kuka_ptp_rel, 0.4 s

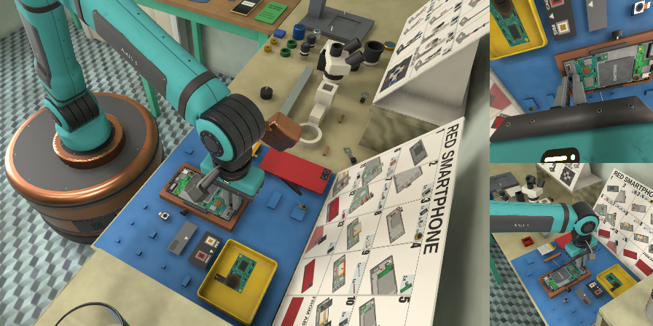R joints 10 18 89 0 73 -104, 813 -134 47, 0 0 -100, -100 -6 0, 7. Camera 1005 -427 639, -30 53 -80, 86 52 2

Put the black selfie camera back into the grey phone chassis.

PTP_REL {A1 -0.03, A2 -0.02, A3 0.49, A4 0.00, A5 -0.48, A6 0.03}
GRIP(6.5)
